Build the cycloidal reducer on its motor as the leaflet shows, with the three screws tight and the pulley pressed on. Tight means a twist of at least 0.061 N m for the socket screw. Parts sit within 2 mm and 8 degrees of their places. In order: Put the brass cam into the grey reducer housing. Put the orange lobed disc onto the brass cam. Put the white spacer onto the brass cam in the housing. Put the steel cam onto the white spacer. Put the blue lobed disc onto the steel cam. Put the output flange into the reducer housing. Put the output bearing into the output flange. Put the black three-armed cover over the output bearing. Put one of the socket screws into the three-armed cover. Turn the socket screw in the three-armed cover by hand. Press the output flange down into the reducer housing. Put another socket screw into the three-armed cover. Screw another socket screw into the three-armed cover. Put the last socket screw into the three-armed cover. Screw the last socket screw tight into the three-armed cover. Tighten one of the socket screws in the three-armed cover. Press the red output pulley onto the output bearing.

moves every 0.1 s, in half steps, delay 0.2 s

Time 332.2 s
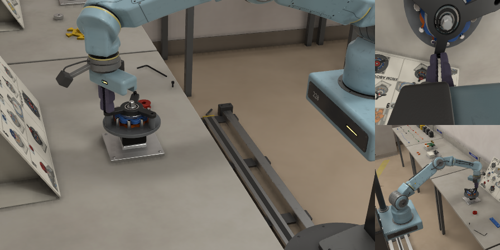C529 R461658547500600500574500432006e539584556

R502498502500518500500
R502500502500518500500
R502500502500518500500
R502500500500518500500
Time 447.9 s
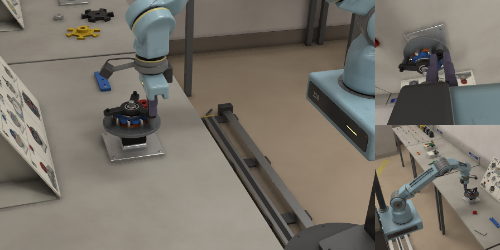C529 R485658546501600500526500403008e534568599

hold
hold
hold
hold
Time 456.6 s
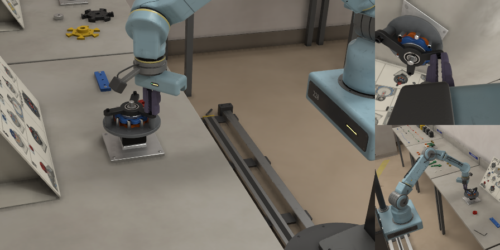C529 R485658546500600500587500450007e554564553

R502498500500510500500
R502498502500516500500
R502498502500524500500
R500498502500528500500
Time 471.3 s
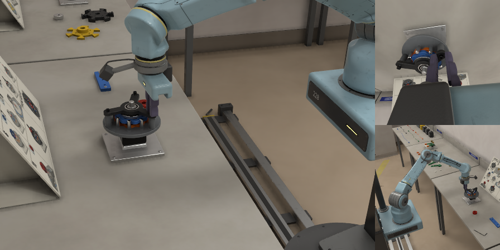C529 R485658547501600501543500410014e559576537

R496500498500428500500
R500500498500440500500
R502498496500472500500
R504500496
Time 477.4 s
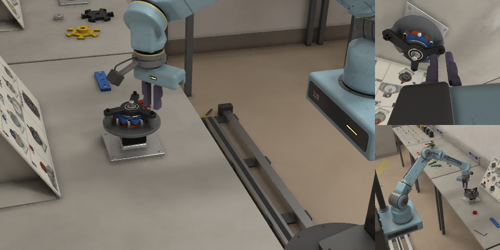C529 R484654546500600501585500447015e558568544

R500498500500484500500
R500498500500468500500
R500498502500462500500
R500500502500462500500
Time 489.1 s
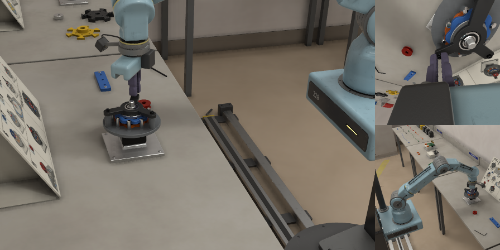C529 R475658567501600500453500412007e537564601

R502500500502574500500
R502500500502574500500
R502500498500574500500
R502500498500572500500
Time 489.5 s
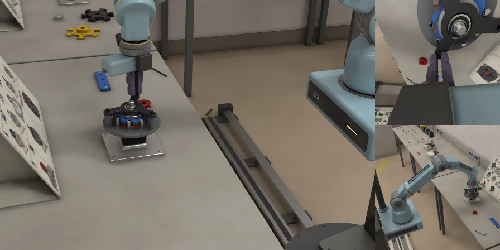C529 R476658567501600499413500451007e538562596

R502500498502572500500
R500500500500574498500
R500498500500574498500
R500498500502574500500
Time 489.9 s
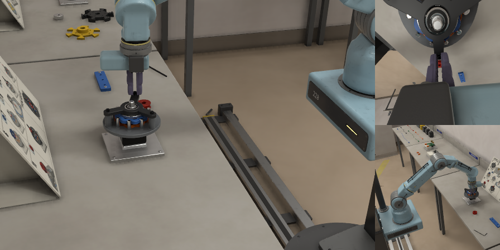C529 R476658567500600499400500504007e540562591

R500500500502572500500
R500500500500572500500
R500500500500574500500
R500500500500572500500
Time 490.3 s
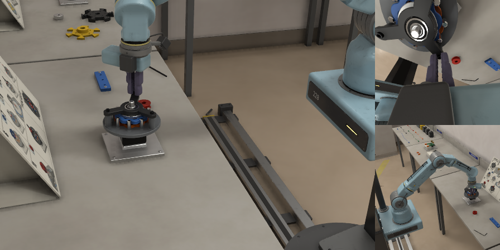C529 R476658566500600499414500551007e541561587

R500500500500572498500
R500500500502572498500
R498500500502574500500
R498500502500572500500
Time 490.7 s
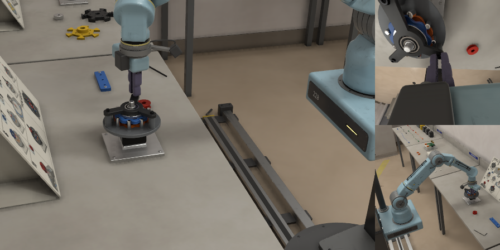C529 R475658566499600499460501592007e542561580

R498500502500574500500
R498500502500574498500e506508466
R498500504500572498500
R500500504500572500500
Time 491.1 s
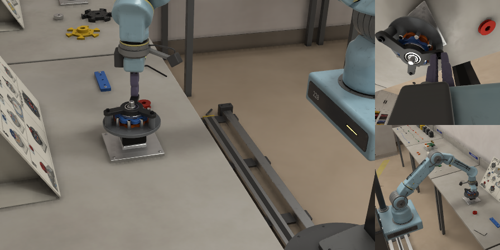C529 R475658566499600500508501600007e543562576

R500500504500572500500
R500500504502572498500
R500498504502574498500
R500498504500572500500
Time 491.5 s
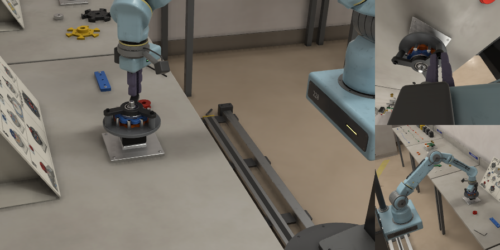C529 R475658566499600500559501580007e545564569

R500498504500570500500
R500498504500572500500
R500498506500574500500
R500498506500572500500
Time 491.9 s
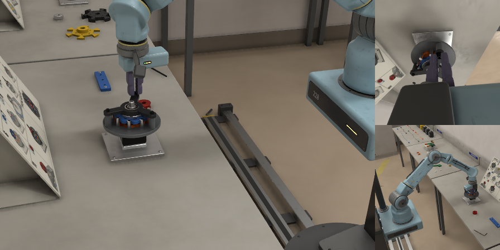C529 R474658566499600500595500530007e546567562

R502498506500572500500
R502498504500572500500
R502498504500572498500
R502498504500572498500
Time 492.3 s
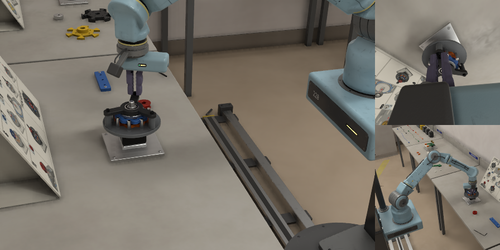C529 R474658567499600500598501482007e546569558

R502498504502572500500
R502498504502572500500
R502498504500572500500
R504498504500572500500
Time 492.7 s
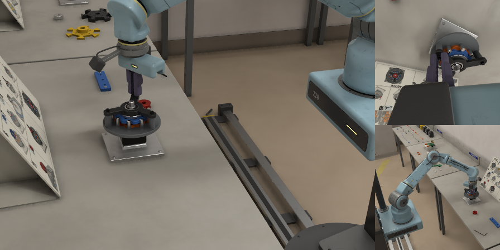C529 R474658567500600501569500427007e547574551

R504498504500574500500
R502498504500568500500
R502496504502542500500
hold
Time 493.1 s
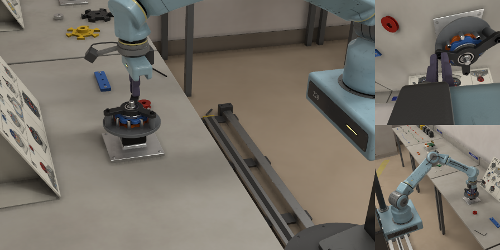C529 R475658567501600500527500404007e548577548

hold
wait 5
R500500500500500500500
hold
hold
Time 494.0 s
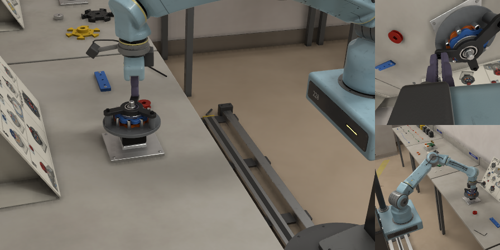C529 R475658567501600500508500400007e548579546

hold
R500500500500500500507
hold
hold
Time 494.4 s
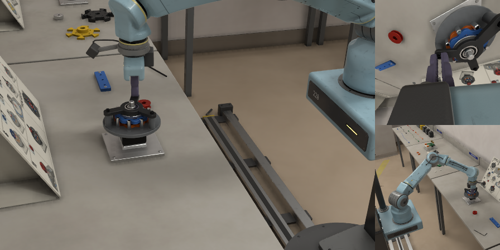C529 R475658568501600500508500400011e548579546

R500500500
hold
R500500502
R500500506500498500500
R500500506500476500500
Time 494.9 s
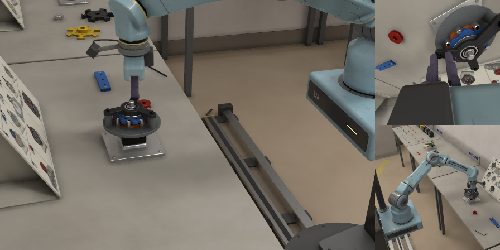C529 R475658568501600500508500400014e548579546

R498500502500448500500
R496500498500432500500
R496498498500428500500
R496498498500428500500
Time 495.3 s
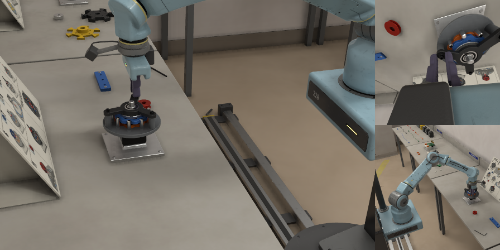C529 R474658568501600501540500408014e548576549

R496498498500426500500
R498500498500428500500
R498500498500428500500
R498500498500426500500
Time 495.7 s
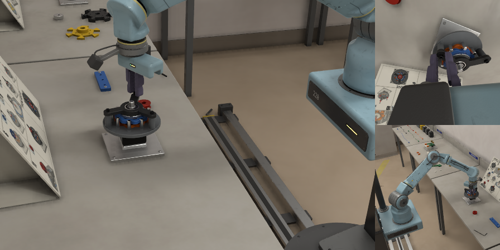C529 R474658568500600501578501438014e547573553

R498500496500426500500
R500500496500428500500
R500500496500428500500
R500500496500428500500
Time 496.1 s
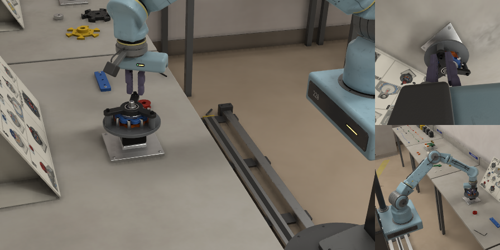C529 R474658567499600501600501496014e546568560

R500500496500428500500
R502500496500428500500
R502500496500428500500
R502500496500430500500
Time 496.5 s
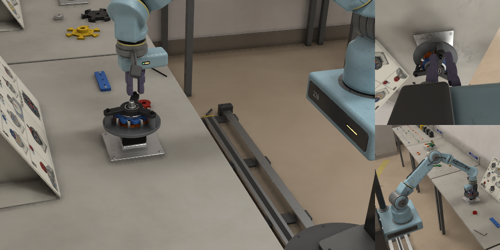C529 R474658566499600500590501544014e545566565

R502500496500428500500
R504500498502428500500
R504500498502428500500
R504500498500428500500
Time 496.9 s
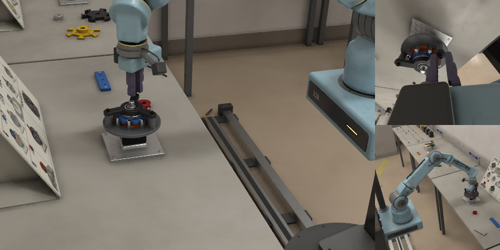C529 R474658566499600500553501585014e544564570

R504498500500428500500
R504498500500428500500
R504500498500428500500
R502500502500428500500
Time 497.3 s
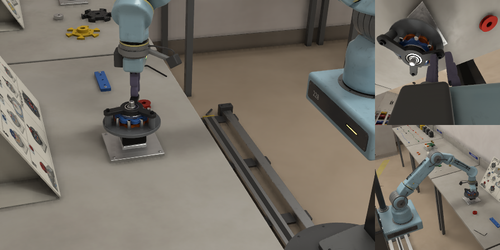C529 R475658565499600500501500600014e543562576

R504500502500428500500
R504500502500428500500
R504500502500428500500
R504500502500428500500
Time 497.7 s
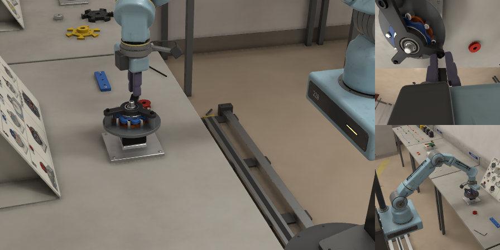C529 R476658566499600499442500581014e542561583

R504500502500428500500
R502500502500426500500
R500500504500426500500
R500500504500428500500
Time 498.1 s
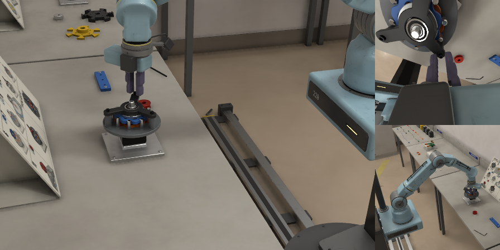C529 R477658566500600499410500544014e541561587

R500500504500428500500
R500500504500428500500
R498500504500428500500
R498500504500428500500
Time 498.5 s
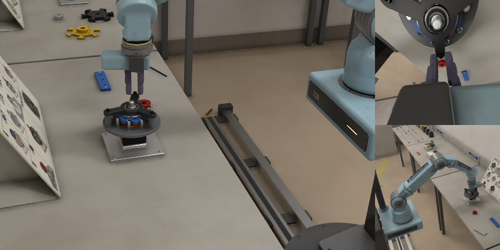C529 R477658567500600500401500490014e539561593

R500500504500428500500
R500500504500428500500
R498500504500428500500
R496500504500428498500
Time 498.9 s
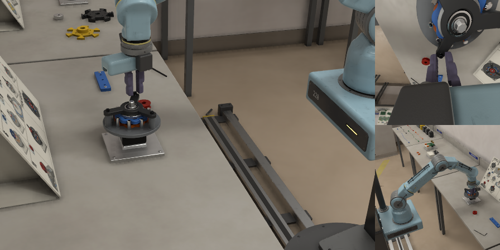C529 R476658568500600500421500439014e538562598

R498502502500426498500
R496502502498428500500
R496500502498430500500
R498498502500450500500
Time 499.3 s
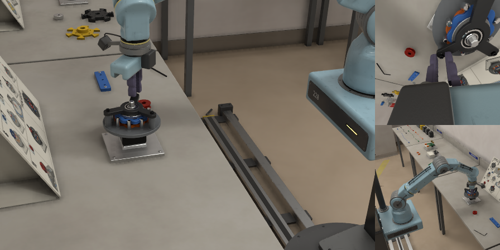C529 R475658568501600500472500404014e536565604

R500500500500478500500
R500500498500496500500
hold
hold
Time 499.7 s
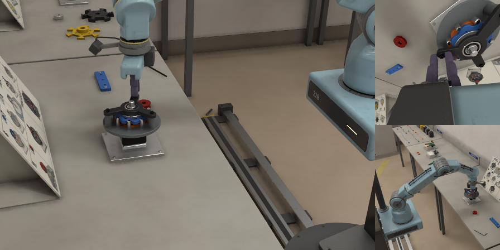C529 R475658569501600500495500400014e535566605

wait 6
R500500498
R500502496500500500493
hold
hold
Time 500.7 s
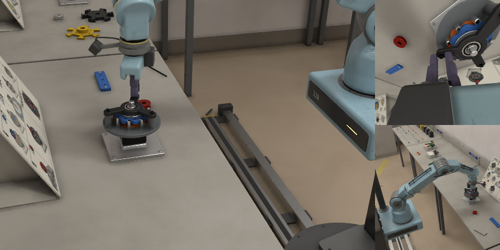C529 R475658568501600500494500400014e535566605

R500500502500500500497
hold
hold
hold
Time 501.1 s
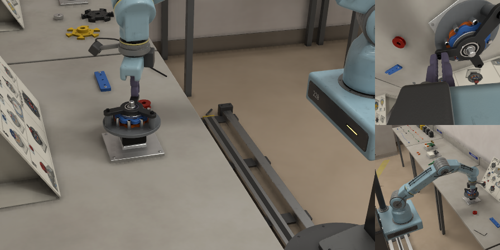C529 R475658568501600500495500400007e535566605

hold
R500500502500532500500
R502500502500562500500
R502500502500572500500
R500500500500574500500
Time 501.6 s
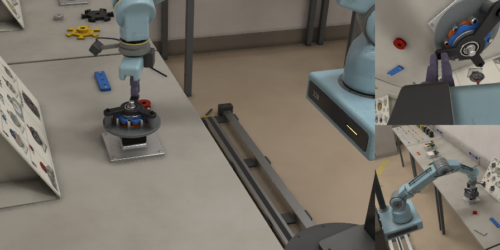C529 R475658567501600500478500402007e536565603

R500500502502574500500
R500500502502574500500
R500500502500574500500
R500500502500574500500
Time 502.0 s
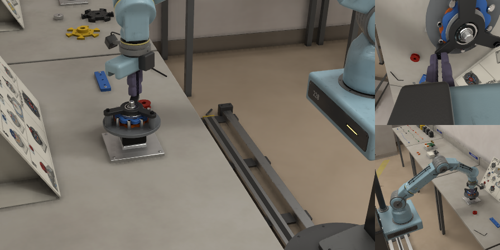C529 R476658567501600499435500424007e537564600

R500500502502572500500
R500500502502574500500
R500500502502574500500
R500500500502574500500
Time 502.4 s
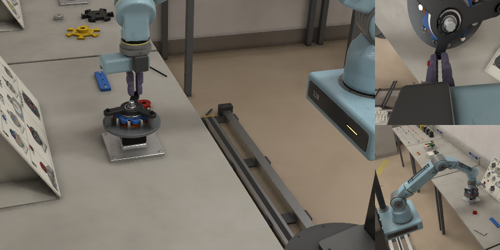C529 R476658567501600499405500469007e538563596

R500500502500574500500
R500500502500574500500
R500500502502572498500
R500500502502574498500
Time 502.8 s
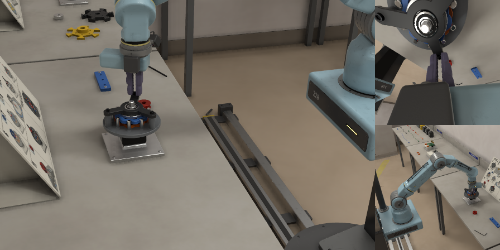C529 R476658566500600498405500531007e540561590

R500500502502574500500
R500500502502574500500
R500500502500574498500
R500500502500572498500
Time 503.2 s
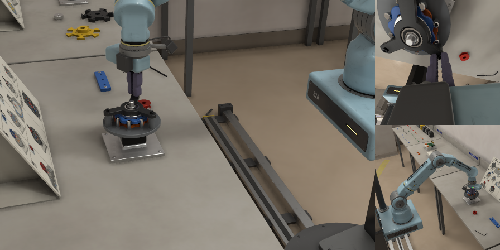C529 R476658566499600499431500572007e541561585

R500502502502574500500
R500502502502574500500
R500502502500572498500
R500502502500574498500
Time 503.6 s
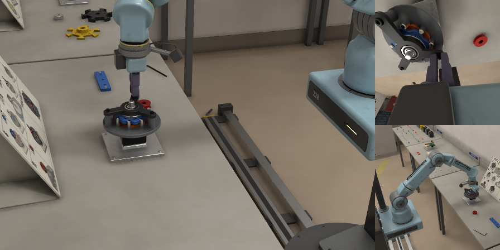C529 R475658566499600499480501598007e542561580

R500502502500574498500e506510464
R500502504500574498500
R500502504502574498500
R500500504502574498500
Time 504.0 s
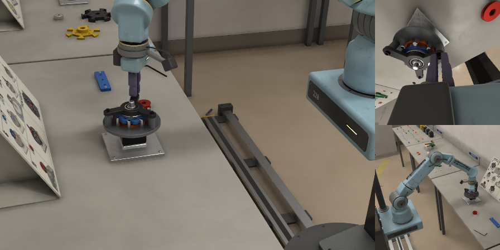C529 R475658566499600499535501594007e544563573

R500500504500574500500
R500500504500572500500
R500500504500574500500
R500500504500574500500
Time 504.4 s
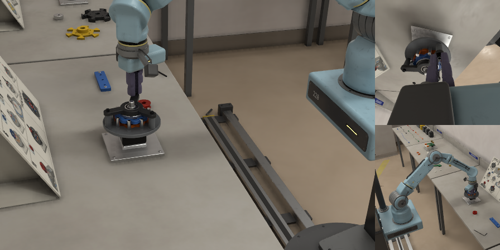C529 R474658566499600500579501561007e545565567

R500500504500572498500
R500500504500572500500
R500500504500572500500
R500500504500572500500
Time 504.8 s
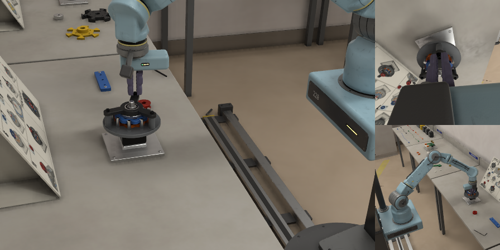C529 R474658567500600500600500503007e546568560

R500500504502572500500
R500500504502574500500
R502500504500574500500
R502502504500572500500
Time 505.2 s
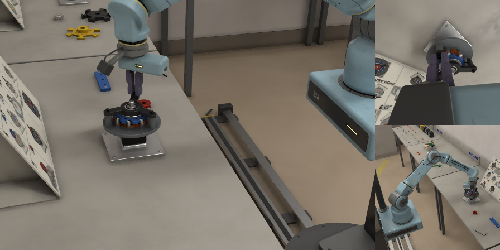C529 R474658567500600501590500456007e547571556

R502500504500572500500
R502500504500572500500
R502500504502574500500
R500500504502568500500
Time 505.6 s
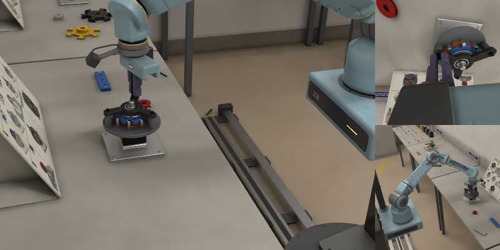C529 R475658567501600500552500415007e548575551

R500500504500540502500
hold
R498500504502502500500
hold
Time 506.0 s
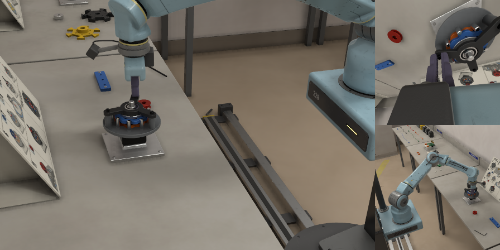C529 R475658568501600500508500400007e548579546

hold
R500500500500500500500
hold
hold
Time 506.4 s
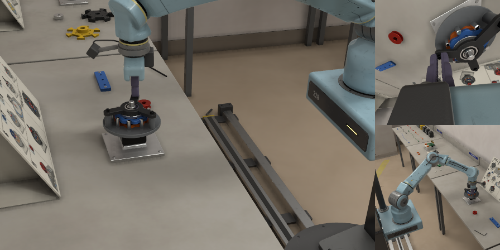C529 R475658568501600500507500400007e548579546

hold
R500500502500500500507
hold
hold
hold
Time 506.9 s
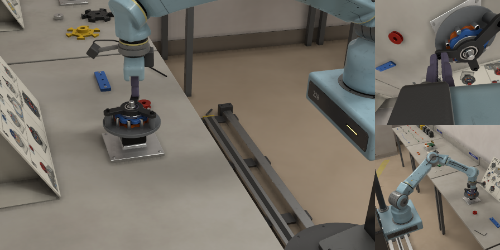C529 R475658568501600500507500400007e548579546

hold
R500500502500498500500
R498500506500494500500
R498500506500472500500
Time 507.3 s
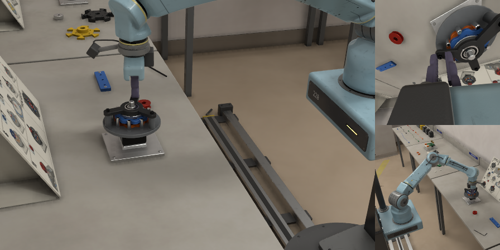C529 R475658568501600500507500400014e548579547

R498500500500446500500
R496500498500432502500
R496500500500428500500
R496498498500428500500
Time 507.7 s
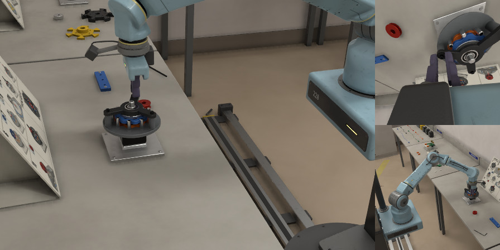C529 R474658568501600500535500406014e547576550

R496500498500428500500
R498500498500428500500
R498500498500428500500
R498500496500428500500
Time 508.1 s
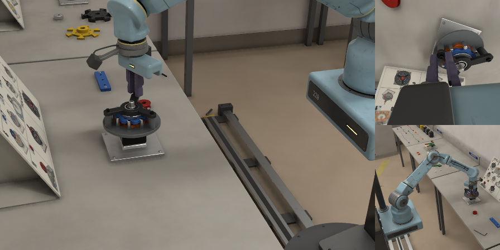C529 R474658568500600501579500439014e546572556

R498500496500428500500
R500500496500428500500
R500498496500428500500
R500500496500428500500
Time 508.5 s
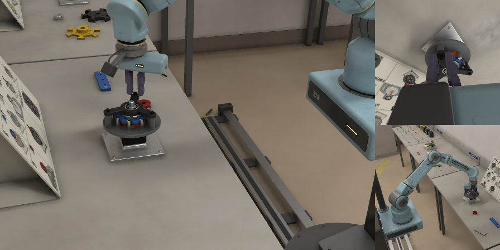C529 R473658567500600501600500490014e545568561

R500500496500428500500
R500500496500428500500
R502500496500426500500
R502500496502428500500
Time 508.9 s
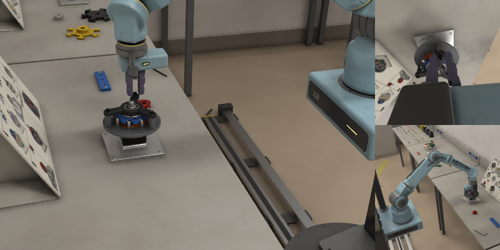C529 R474658566499600500593501538014e545566565

R502498496502428500500
R502500496500428500500
R504500500500426500500
R504500500500428500500
